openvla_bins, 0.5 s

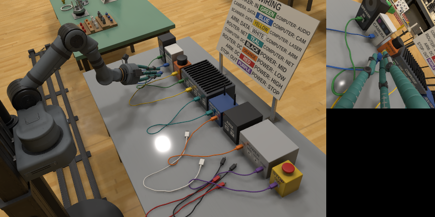R -32 -182 1515, 76 -13 64, 23 -87 -44, 21. Base. Camera 963, -12 -73 -67

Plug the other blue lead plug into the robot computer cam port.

176 174 83 133 159 157 19 128 128 128
